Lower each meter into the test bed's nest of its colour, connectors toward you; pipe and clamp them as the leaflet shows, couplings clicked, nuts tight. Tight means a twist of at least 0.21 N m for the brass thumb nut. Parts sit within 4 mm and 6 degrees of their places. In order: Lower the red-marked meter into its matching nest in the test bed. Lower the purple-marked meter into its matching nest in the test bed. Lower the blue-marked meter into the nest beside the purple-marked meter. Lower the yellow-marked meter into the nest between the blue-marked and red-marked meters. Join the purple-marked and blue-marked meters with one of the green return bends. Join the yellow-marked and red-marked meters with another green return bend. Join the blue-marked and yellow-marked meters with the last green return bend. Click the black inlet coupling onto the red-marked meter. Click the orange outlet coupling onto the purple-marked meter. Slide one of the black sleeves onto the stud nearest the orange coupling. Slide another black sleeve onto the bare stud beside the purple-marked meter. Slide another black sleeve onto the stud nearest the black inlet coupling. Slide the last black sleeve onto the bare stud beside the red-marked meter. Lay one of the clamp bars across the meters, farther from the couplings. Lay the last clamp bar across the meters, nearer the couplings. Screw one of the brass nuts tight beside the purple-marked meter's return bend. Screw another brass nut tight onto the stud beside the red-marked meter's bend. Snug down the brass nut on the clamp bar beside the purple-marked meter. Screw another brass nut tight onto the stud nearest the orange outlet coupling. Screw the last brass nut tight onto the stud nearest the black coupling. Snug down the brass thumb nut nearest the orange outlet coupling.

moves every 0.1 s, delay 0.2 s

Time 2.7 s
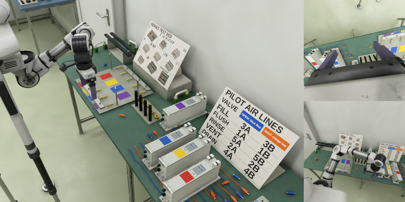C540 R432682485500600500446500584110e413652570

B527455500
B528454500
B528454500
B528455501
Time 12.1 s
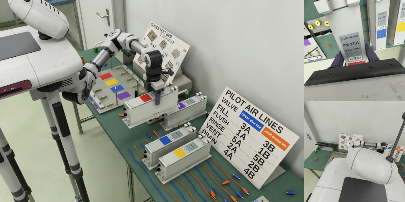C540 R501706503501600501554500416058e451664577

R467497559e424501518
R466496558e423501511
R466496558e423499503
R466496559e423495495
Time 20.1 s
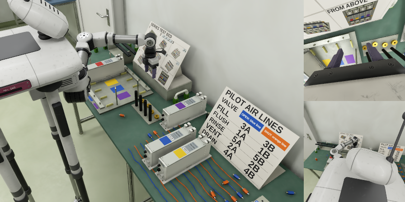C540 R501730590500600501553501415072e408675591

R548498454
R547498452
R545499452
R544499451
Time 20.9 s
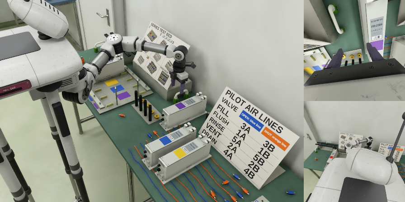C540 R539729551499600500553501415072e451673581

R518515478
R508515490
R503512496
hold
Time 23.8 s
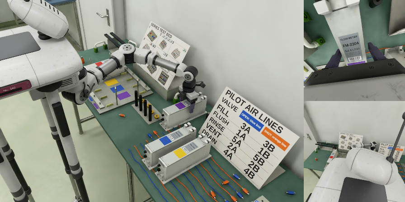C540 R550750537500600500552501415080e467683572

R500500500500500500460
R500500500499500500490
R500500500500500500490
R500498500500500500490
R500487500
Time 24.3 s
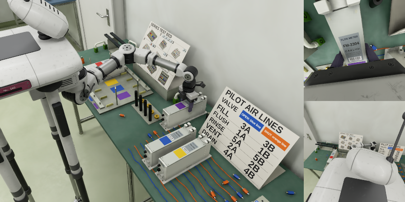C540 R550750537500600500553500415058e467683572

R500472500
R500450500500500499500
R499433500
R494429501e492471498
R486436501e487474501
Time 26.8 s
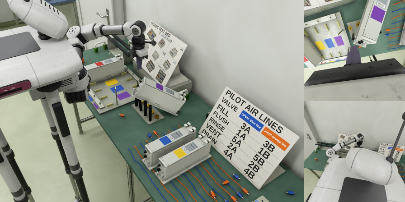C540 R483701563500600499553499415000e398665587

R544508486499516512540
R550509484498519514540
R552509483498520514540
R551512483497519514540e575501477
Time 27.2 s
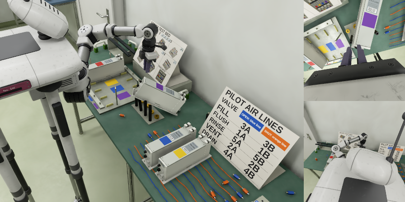C540 R496703559489599499539504408025e418663587

R547515484496518514500e568501472
R537523488496516514500e556505473
R525530492496513513500e543508477
R513531496497508510500e527509485
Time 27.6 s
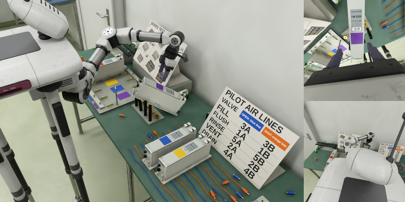C540 R516708552468595501511504401079e449663578

R505527499498504507500e515505491
R500519500499502504500e507501495
R499512500500502502500e504497496
R499506500500501501500
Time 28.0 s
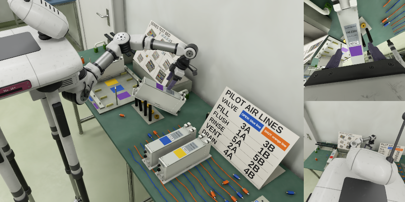C540 R523719550454589501498500400079e462666571

hold
hold
hold
R495509501
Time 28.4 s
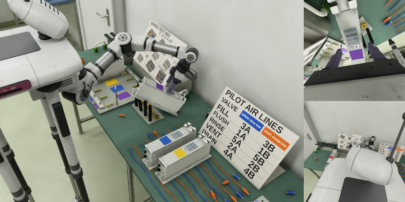C540 R523723550452588502496500400079e463666570

R490519501
R486525501
R487525500499500500500
R490520501
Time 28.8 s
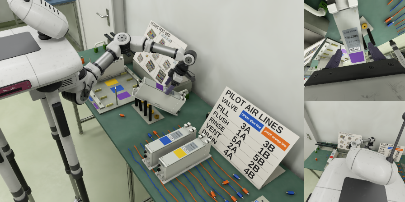C540 R520728550452588502496500400079e462667572

R493514501
R496506500
hold
hold
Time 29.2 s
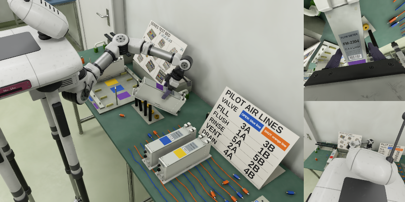C540 R516735551452588501496499400079e459670575

hold
R500500500500500500460
R500500500500500500460
R500500500500500500460
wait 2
R500500500500500500460
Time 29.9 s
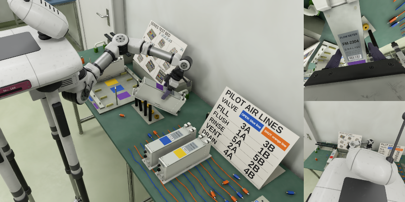C540 R516735551452588501497499400072e458670575

R500500500500500500490
R500500500500500500490
R500500500500500500490
hold
R500499501
R500492502
R500484504
R498477503501499497500
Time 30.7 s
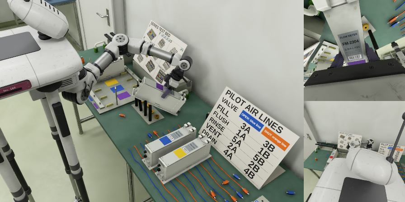C540 R516735551452588501496499400058e458670575

R495473500502497494500
R492465497503494488500
R489459495503491483500
R485453494502489479500e450481514
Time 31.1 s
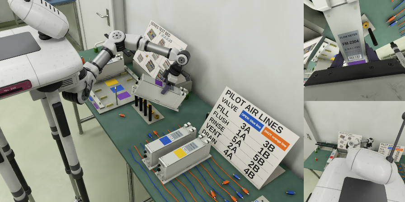C540 R515727551458591501499501400058e454666576

R483453493501489479500e448496518
R486459495501491482500e459504515
R490469497501493487500
R494479497500495492500
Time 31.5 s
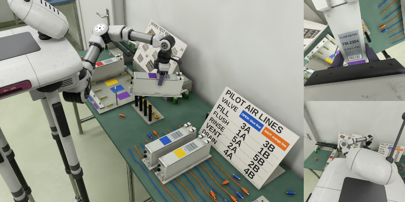C540 R509710549488599500515502401058e435658582

R496485498499497494500
R498491499
hold
R500496499
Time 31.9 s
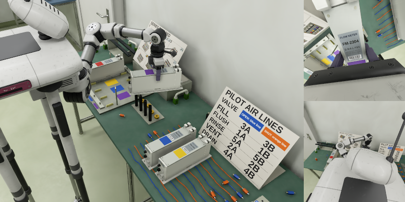C540 R507704548499600500522500402058e425658584

hold
hold
hold
hold
R499496500
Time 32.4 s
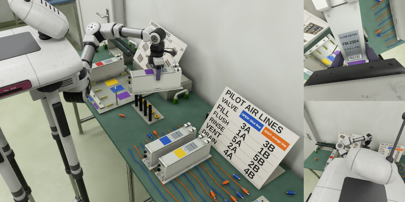C540 R507704548499600499522500402058e425658584

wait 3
R489495507501498499500
R478494516501495499500
R463493528500492500500
R453492535500491500500
R447492539500490500500
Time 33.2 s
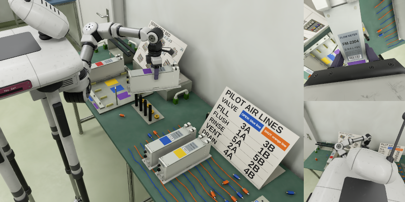C540 R503703551500600500525500403058e419658585

R445491540500489500500
R444491540500489500500
R445494540500489500500
R449503538500490500500
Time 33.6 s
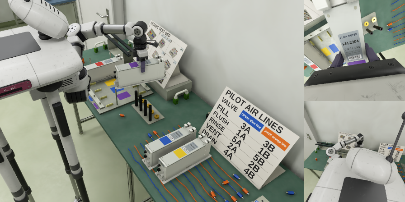C540 R482702567500600500538500407058e395661585

R455514534500491500500
R467532525500494500500
R478547515500496500500e477532498
R490557506e487534502
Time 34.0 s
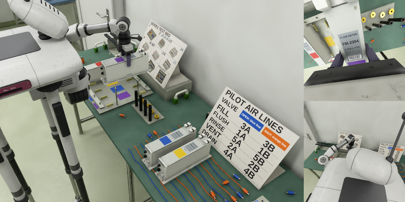C540 R460706584501600500552500414058e370669580

R497558501
R500548499
R500535499
R500521499
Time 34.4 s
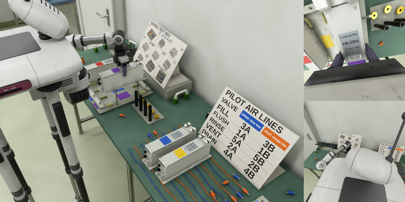C540 R456727587501600501554500416058e366680580

R500512499
R500503499500500500500
R500498499
hold
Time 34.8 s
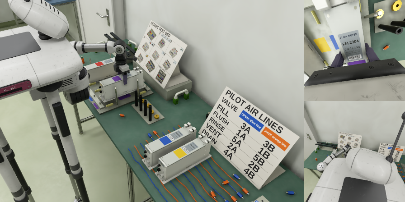C540 R456740587501600500554500416058e365686581

hold
R500503500500500500500
R500509500500500501500
R500512500
R500510500
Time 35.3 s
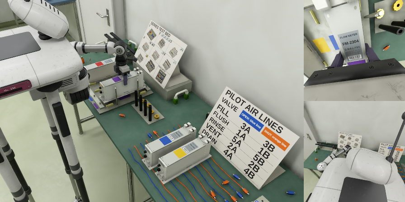C540 R456741587500600500554500416058e366686581

R499507499
R499504499
R500501500
R500499500
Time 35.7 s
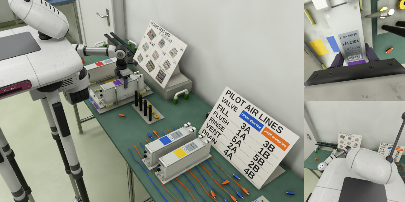C540 R456747587499600500554501416058e366689582

hold
hold
R500496500500500500500
hold
hold
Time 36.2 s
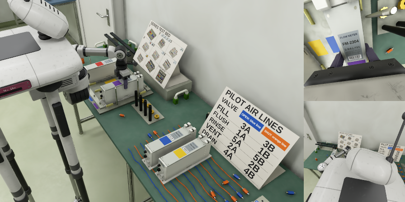C540 R456747587500600500554500416058e366690581

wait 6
R500500500500500500514
hold
hold
hold
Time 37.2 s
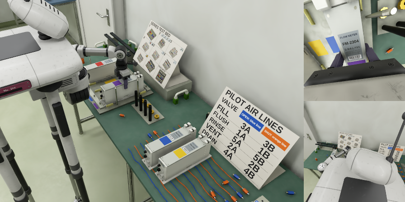C540 R456747587500600500554500416058e366690581

hold
hold
hold
hold
R500498500
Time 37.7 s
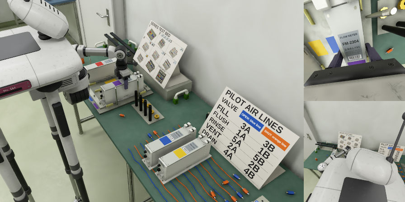C540 R456747587500600500554500416072e366690581

R499489499
R500478499500500501500
R502470496
R506466491
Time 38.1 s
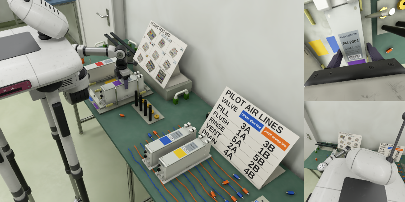C540 R456746587500600500554500416072e366689581

R514474478
R523485463
R530495451
R534499445
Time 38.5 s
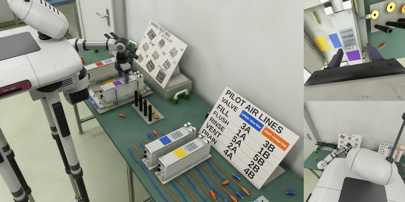C540 R459733582499600500554500416072e369681582

R536500442
R536500442e559490513
R536500441e563491510
R536500441
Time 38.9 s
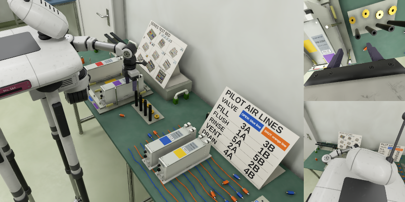C540 R472732561499600500554501416072e387676588

R537500442500500499500
R537500442
R536500442
R536500442
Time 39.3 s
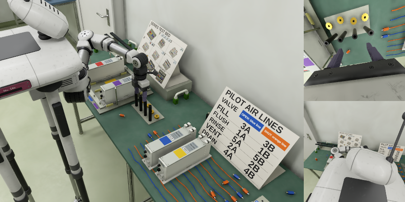C540 R487732537499600501554501416072e415671590

R536500442
R537500442e567497468
R537500442e563500464
R536500442e559501460
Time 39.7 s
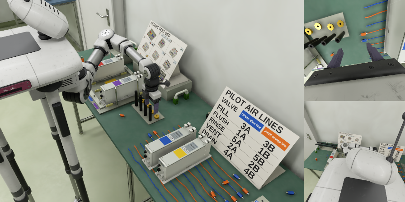C540 R502732513499600501554501416072e444666582

R536499443
R534500445
R529503455
R522505467
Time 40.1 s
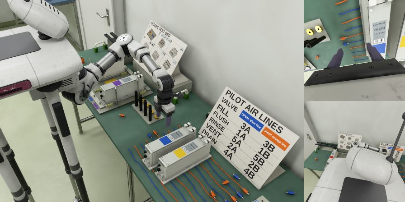C540 R516732489499600500554501416072e469666565

R513508482
R506510492
R502507498
R501503500
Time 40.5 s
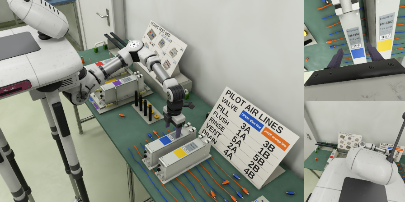C540 R526734474499600500554501416072e481668552

hold
hold
hold
hold
hold
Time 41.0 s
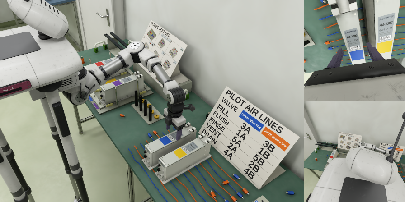C540 R526736473500600500554500416072e482669551

R501500501
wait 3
R500507500500500500508
R499515499
R499520499
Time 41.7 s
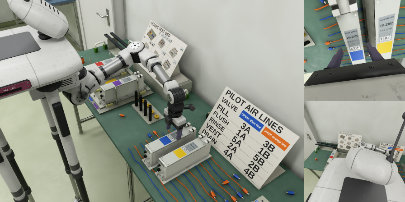C540 R526736473500600500554500416072e482669552

R500520500
R500521500
R500520500
R500517500
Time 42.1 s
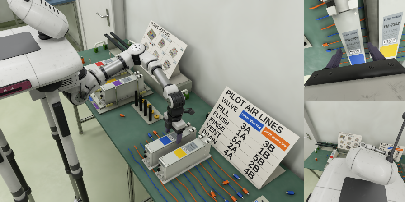C540 R526743473500600500554500416080e483672552

R500511500
R500506500
hold
hold
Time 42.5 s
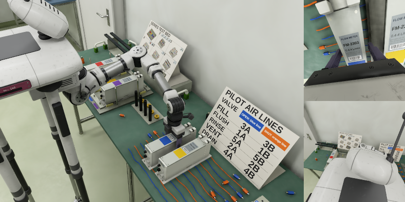C540 R526750473500600500554500416080e484675552

hold
R500499500500500500460
R500499500500500500460
R500500500500500500460
hold
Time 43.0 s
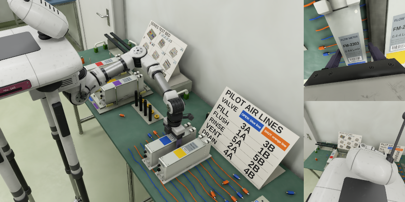C540 R526750473500600500554500416080e484675551

hold
R500500500500500500460
R500500500500500500490
R500500500500500500490
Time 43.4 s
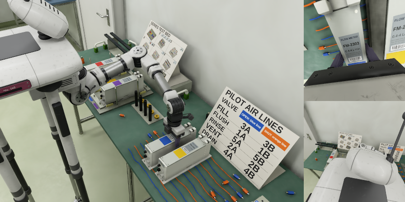C540 R526750473500600500554500416058e484675552

R499493500500500500490
R499482500
R498465503
R495450508500500499500
R491442515
R486445522e476481521
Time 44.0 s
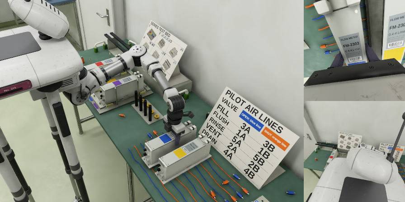C540 R526745474499600500554501416058e483672552

R481453531e475498528
R476461539e469502534
R472467546
R469473550
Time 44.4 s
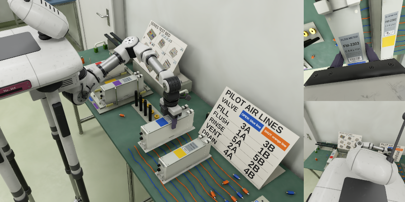C540 R520724482500600500554500416058e474666560

R466480554
R466485556
R465488557e438504532
R466489556e436505527
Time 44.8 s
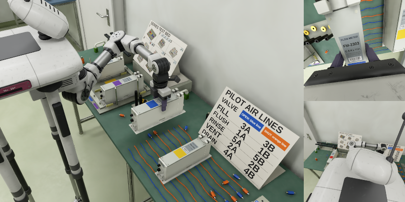C540 R508714502500600500553500415058e455665575

R465489556e435507522
R465489556
R465489557e433509512
R466489557e431501504
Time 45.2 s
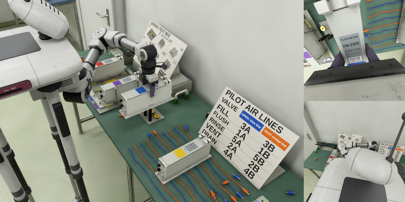C540 R494711525500600500553500415058e429667587

R466489556e431493496
R465489556e433491490
R465488556e438494487
R465488557e446499486
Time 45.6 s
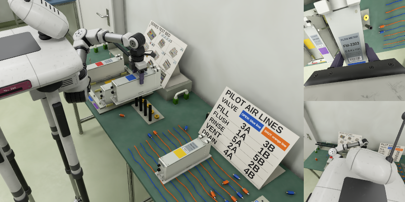C540 R481708548500600500553500415058e402669589

R466489557e451493482
R466489557e458495482
R465491556500499500500e465497483
R465495555e469496483
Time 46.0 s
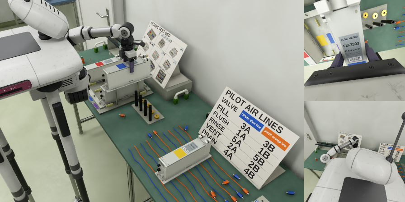C540 R466705571500600500553500415058e379668583

R468504552e475499486
R472513546e481509492
R478524535e487518498
R484534526e488522500
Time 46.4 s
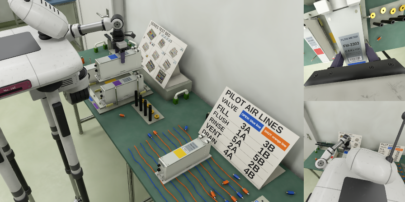C540 R453705593500600500553500415058e366667577

R490544515e491524501
R495552507e493527502
R499549501e495525502
R500539500e498519502
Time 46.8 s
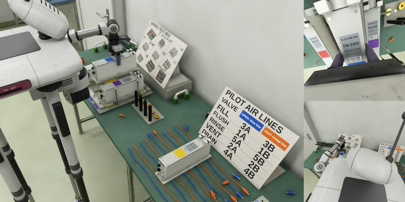C540 R446719605500600500554500416058e361676576

R500525499e498513501
R500515499e500508501
R500506499e501504501
Re500500500
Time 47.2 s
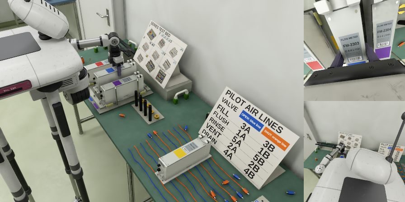C540 R445737606500600500554500416058e359685577

hold
hold
hold
hold
